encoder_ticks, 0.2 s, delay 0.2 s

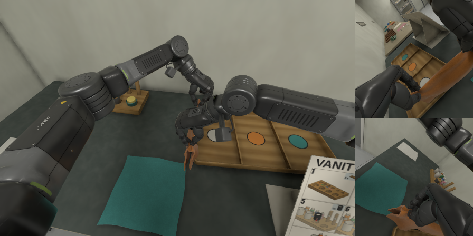R joints 91 23 -89 104 93 -53 -7, 390 69 188, 0 2 -100, 6 100 2, 0, tips 15 32 124, 22 47 125, 6 45 125, -10 43 56, -22 42 51. L joints 87 18 -78 52 113 -77 -63, 580 55 188, -1 -2 -100, 7 100 -2, 2, tips 16 -29 124, 23 -45 124, 7 -46 125, -10 -43 56, -22 -42 51. Torso joints 302. Base. Head 14 43. Camera 90 21 595, 68 18 -71, 25 -97 -1
3081,2315,1040,3236,3110,1442,1969,0,15,32,124,22,47,125,6,45,125,-10,43,56,-22,42,51,3037,2255,1162,2637,3337,1168,1326,2,16,-29,124,23,-45,124,7,-46,125,-10,-43,56,-22,-42,51,302,0,0,2048,2211,2538

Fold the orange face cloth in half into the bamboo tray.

3081,2315,1040,3237,3109,1442,1971,0,19,59,114,19,33,118,4,33,117,-11,43,56,-21,41,52,3037,2257,1163,2639,3337,1169,1326,0,18,-56,114,19,-34,118,5,-34,116,-10,-43,55,-21,-41,51,302,51,-101,2036,2209,2539
